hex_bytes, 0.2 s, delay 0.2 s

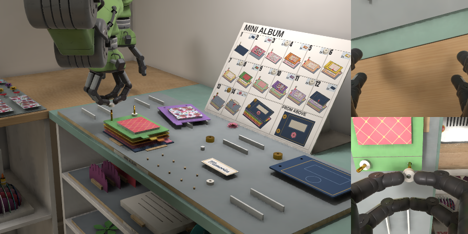R -178 390 1262, 0 100 0, -82 0 -57, 10, tips 18 -13 131, 18 13 131, -18 6 130, -18 -6 130. L -176 390 1615, 0 100 0, -94 0 -33, 122, tips 18 69 147, 18 -69 146, -18 -69 147, -18 69 147. Base. Camera 1277, 0 32 95, 100 -1 0

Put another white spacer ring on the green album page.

808804849800800800FFF80080080080080080080080080080080080080080080080080080008E800800800800800800800800800800800800800800800
